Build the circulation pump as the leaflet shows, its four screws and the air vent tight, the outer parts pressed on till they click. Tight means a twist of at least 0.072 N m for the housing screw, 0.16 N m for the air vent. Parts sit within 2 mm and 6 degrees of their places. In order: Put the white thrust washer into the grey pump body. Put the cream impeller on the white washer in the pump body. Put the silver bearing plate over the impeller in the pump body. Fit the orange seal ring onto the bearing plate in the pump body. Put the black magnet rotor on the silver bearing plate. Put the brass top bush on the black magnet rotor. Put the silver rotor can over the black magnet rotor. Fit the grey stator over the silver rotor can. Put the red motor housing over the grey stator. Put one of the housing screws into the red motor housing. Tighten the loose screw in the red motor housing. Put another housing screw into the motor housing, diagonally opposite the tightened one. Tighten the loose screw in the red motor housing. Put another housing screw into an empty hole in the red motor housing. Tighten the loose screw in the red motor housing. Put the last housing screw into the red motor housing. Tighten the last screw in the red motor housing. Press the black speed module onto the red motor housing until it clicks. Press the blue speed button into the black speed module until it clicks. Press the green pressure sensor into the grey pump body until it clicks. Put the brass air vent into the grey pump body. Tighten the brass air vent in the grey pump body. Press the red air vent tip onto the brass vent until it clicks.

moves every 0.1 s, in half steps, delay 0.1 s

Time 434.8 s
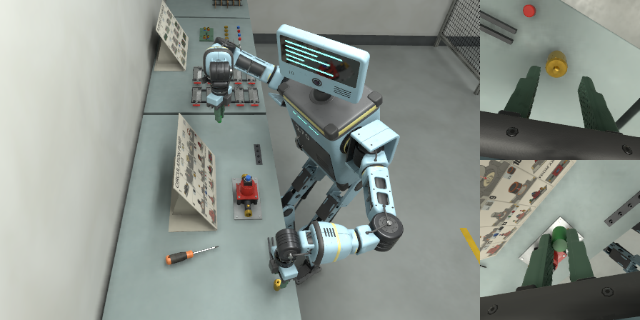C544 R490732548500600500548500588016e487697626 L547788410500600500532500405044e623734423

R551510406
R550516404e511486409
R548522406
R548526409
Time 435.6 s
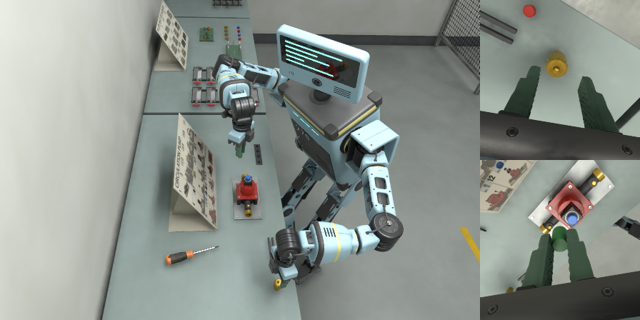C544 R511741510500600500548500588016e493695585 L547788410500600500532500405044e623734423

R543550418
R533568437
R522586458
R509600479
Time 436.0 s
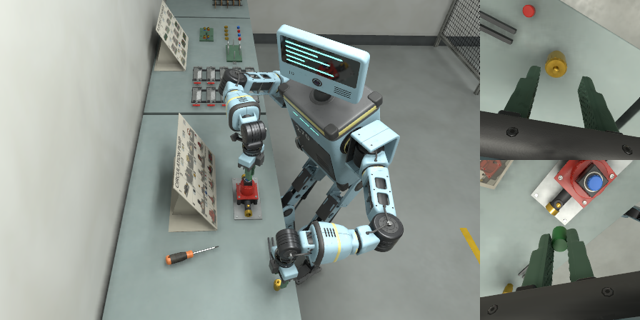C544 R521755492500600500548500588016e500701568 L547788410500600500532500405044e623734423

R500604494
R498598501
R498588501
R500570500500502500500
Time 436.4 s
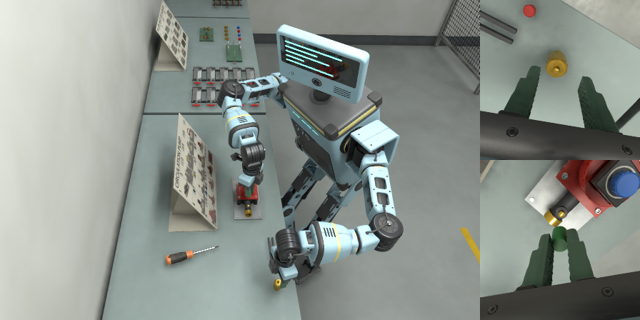C544 R522777490500600500548500588016e499712564 L547788410500600500532500405044e623734423

R500550500
R500526500
R500508500
hold
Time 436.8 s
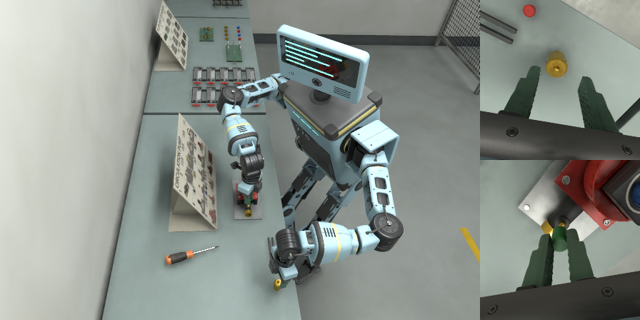C544 R522787490500600500549500587016e498718563 L547788410500600500532500405044e623734423

hold
R501508502
R501516504
R501520504
R501518502
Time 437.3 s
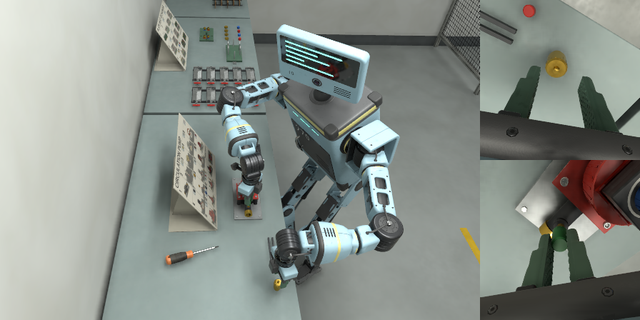C544 R522789491500600500549500587016e498719563 L547788410500600500532500405044e623734423

R500520500
R500518500
R500512500
hold
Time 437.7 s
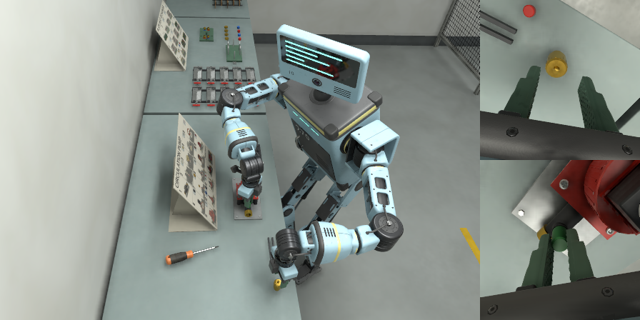C544 R522792491500600500549500587016e498721563 L547788410500600500532500405044e623734423

hold
R500514500
R500520500
R500524500
R499524498
hold
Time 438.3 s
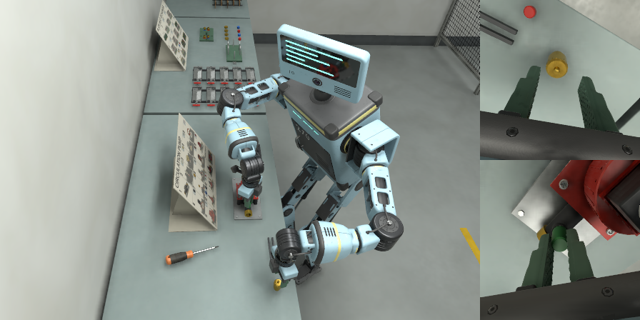C544 R522792491500600500549500587016e498721563 L547788410500600500532500405044e623734423

hold
R499510498e502496499
R500496500
R500492500
hold
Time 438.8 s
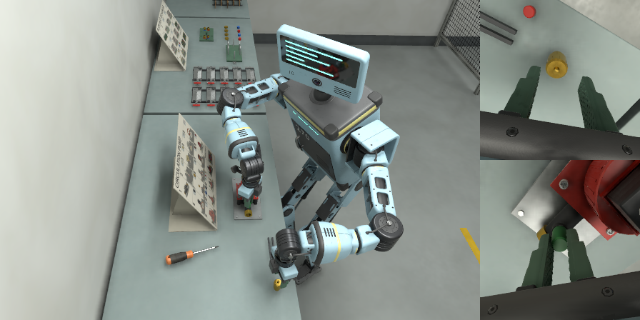C544 R522792491500600500549500587016e498720563 L547788410500600500532500405044e623734423

hold
hold
R499492498501500502510
R499492498501500502507
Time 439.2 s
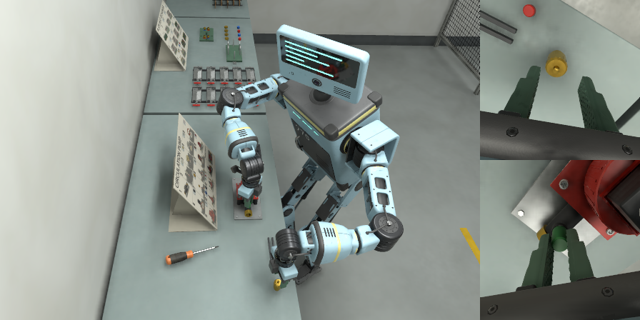C544 R522792491500600500549500587016e498720563 L547788410500600500532500405044e623734423

hold
hold
hold
hold
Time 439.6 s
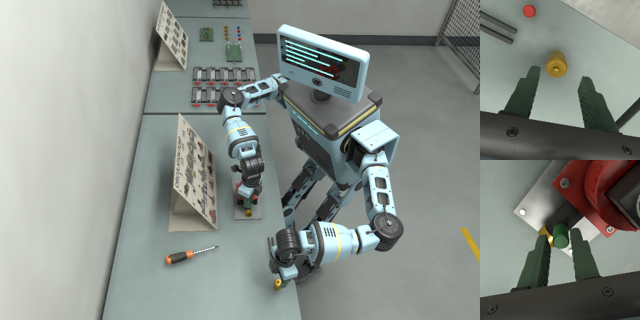C544 R522791491500600500549500587023e498719563 L547788410500600500532500405044e623734423

hold
R501466502500498500500 L497534503
R501430502 L494566505500500500492
R500408503 L497558505
R498406510500498500500 L498532501
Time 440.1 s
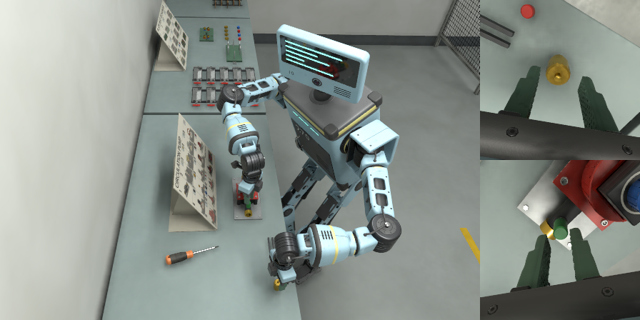C544 R522784491500600500548500588023e498715564 L546795410501600500532500405043e622737423

R490420540500496500500 L500514500
R483444572 L501508502500500500482
R478464591
R476478597502498499500 L498500501
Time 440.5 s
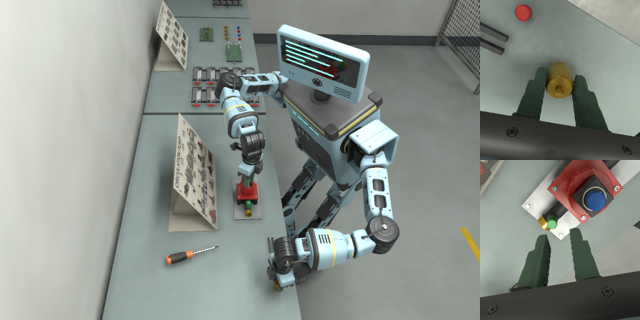C544 R520766499499600500547501588023e495706573 L546800411500600500532500405028e622739423

R477486599502496499500
R477492599
R475498600500498500500
R474504602
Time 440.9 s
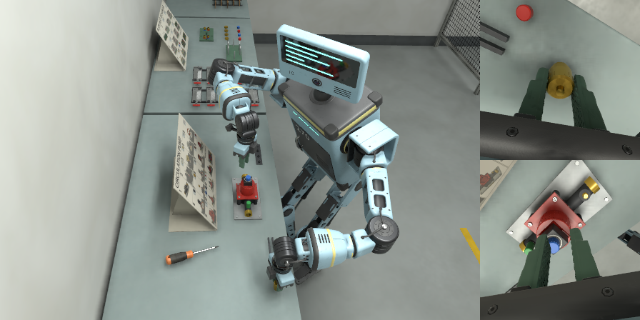C544 R514763521500600500545501589023e487703593 L546800411500600500532500405027e622739423

R474510602502498499500e487508604
R475516600e494510603
R477520599502498499500e499518606
R477526599502496499500e506526605 Le502494499
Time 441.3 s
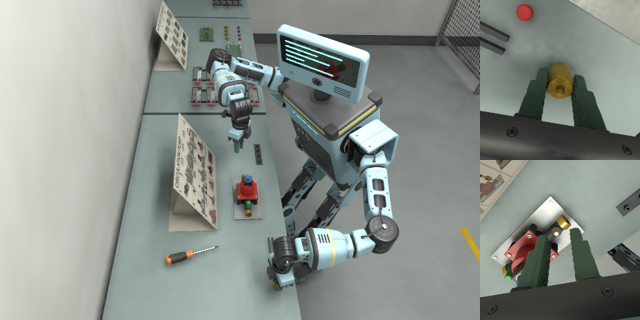C544 R509764540500600499544501590023e484705617 L546800411500600500532500405027e622739423

R477530596e512530600
R477532593501498502500e519532602
R478538588501498502500e524536595
R481540579e528534584
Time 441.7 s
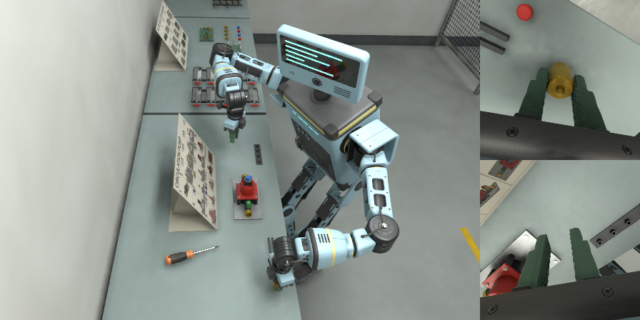C544 R504769561500600499542501591023e486711640 L546800411500600500532500405027e622738423

R487538561502498499500
R491532542
R494520521
hold
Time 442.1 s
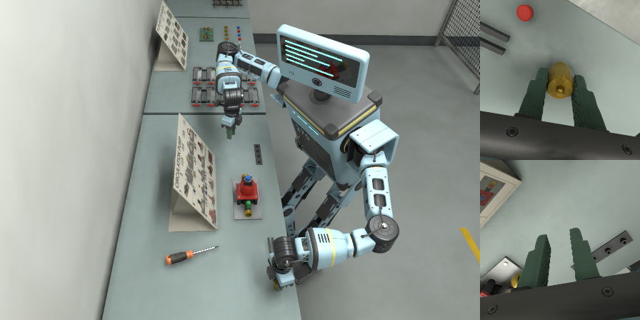C544 R500778578500600500541500591023e492718655 L546800411500600500532500405027e622738423

R500500500
hold
L500496503500498500500
L496470520500494500500
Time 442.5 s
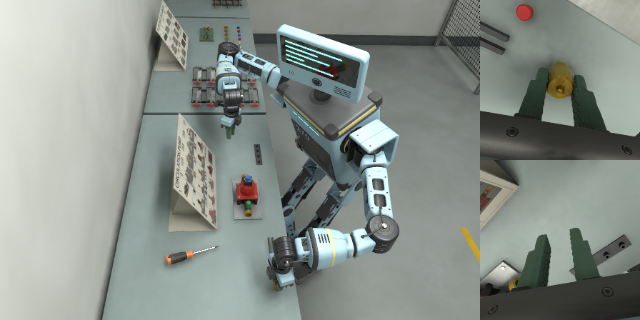C544 R500779579500600500541500591023e492719656 L546800411500600500532500405027e622738423

L490442540500488500500
L484436564500482500500
L480442584500478500500
L476448592500476500500
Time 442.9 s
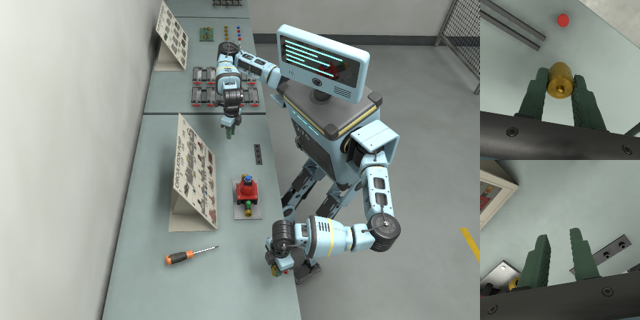C544 R500779579500600500541500591023e492719656 L543789422500600500542500409027e621735423

L477450593501476502500
L477454596503478500500e464482504
L477454596502478499500
L477456596500478500500
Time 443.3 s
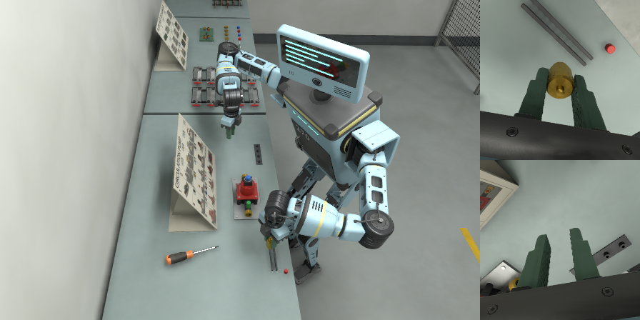C544 R500779579500600500541500591023e492719656 L539778442500600500558500418027e615732424

L476460597500476500500
L476464597502476499500
L475466600503478500500e435480522
L477468602501478502500e433476526
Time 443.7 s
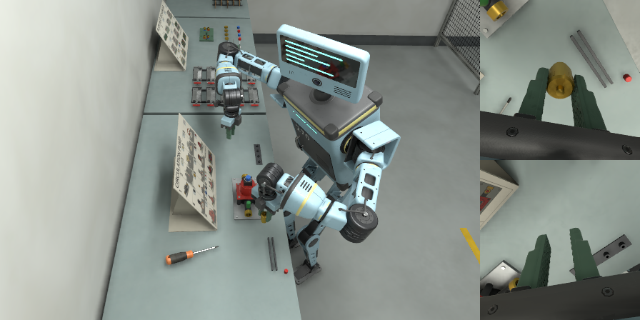C544 R500779579500600500541500591023e492718656 L534769464500600500571500430027e602729427

L477470602500476500500
L477474602502476499500
L475476603500476500500
L475480603500478500500
